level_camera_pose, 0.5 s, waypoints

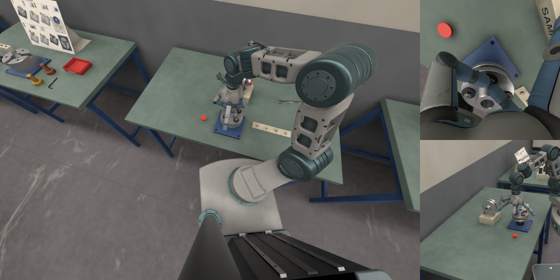R 93 585 444, 0 100 0, 98 0 -18, 5, tips 0 -13 128, 124 0 138, 0 10 124, -124 0 138. Base. Camera 684, 0 91 42, 100 0 0
R523646361500600500598500482005t500500500i500500500m500500500r500500500 B500500500

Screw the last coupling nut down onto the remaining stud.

R523644361500600500590500544014t500499501m500510512
